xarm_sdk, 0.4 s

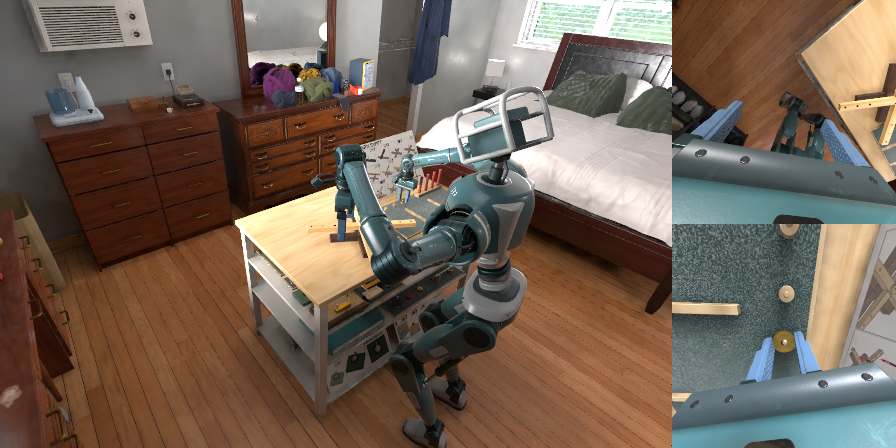R 514 -446 30, 0 0 -100, 100 -2 0, 29. L 309 382 387, 0 0 -100, 39 -92 0, 110. Base. Camera -181 1126 978, 48 -68 -55, -81 -59 3
right.set_servo_cartesian([514.1, -446.3, 30.2, 179.8, 0.0, 89.1])
right.set_gripper_position(226)
left.set_servo_cartesian([309.3, 381.6, 387.0, 179.9, 0.1, 22.9])
left.set_gripper_position(850)
base.move(0.0, 0.0, 0.0)

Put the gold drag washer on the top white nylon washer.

right.set_servo_cartesian([513.6, -438.2, 58.2, 179.8, 0.0, 89.1])
right.set_gripper_position(1)
base.move(-0.1, 0.2, 0.0)
